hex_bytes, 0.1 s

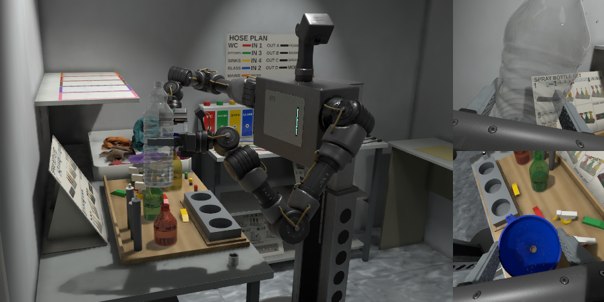R -202 458 1709, 7 77 -64, -99 0 -10, 83. L -200 338 1215, -100 0 -7, -6 21 98, 78. Base. Camera 695, 1 29 96, 100 -2 0

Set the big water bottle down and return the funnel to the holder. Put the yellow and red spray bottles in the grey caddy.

8008008008008008004447947378328267E97B55A2800800800
